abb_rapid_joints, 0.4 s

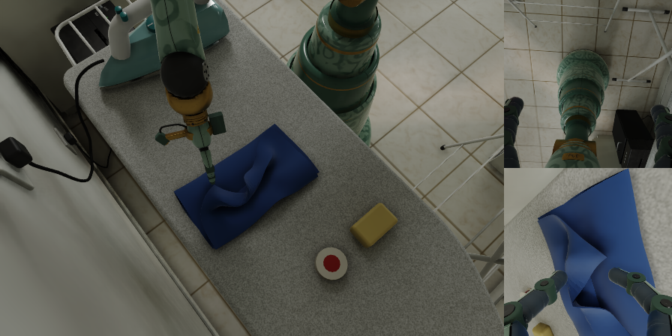R joints 55 127 -97 104 -58 13 -23, 172 -565 936, 53 -24 -81, -76 28 -58, 28, tips 0 -19 96, 0 19 97. L joints 108 13 -72 91 -75 110 -8, 357 -25 1144, 0 0 -100, 0 -100 0, 83, tips 0 50 96, 0 -49 97. Torso joints 386. Camera 383 -651 1533, -27 23 -94, 63 77 1
T_ROB_R: MoveAbsJ [55.2,126.8,-96.6,104.3,-58.3,13.1,-22.7], vmax, fine, tool0;
T_ROB_R: g_MoveTo 27.6;
T_ROB_R: Set_thumb [0.0,-19.5,96.2];
T_ROB_R: Set_index [0.0,19.0,96.6];
T_ROB_L: MoveAbsJ [108.1,13.0,-72.3,90.6,-75.2,110.1,-7.6], vmax, fine, tool0;
T_ROB_L: g_MoveTo 83.2;
T_ROB_L: Set_thumb [0.0,49.7,96.4];
T_ROB_L: Set_index [0.0,-49.3,96.7];
Set_torso [386.2];

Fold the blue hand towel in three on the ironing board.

T_ROB_R: MoveAbsJ [69.9,124.4,-101.9,96.2,-55.7,24.0,-37.3], vmax, fine, tool0;
T_ROB_R: g_MoveTo 27.4;
T_ROB_R: Set_index [0.0,18.8,96.7];
T_ROB_L: MoveAbsJ [108.1,13.0,-72.4,90.5,-75.3,110.1,-7.6], vmax, fine, tool0;
